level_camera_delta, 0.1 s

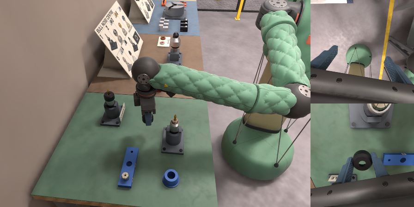R -33 574 533, 0 100 0, 12 0 -99, 41. L 678 398 405, 0 100 0, -94 0 35, 110. Camera 677, -1 69 73, 100 1 0

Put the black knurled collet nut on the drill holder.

R501485499500482500490 L500500500500500500500
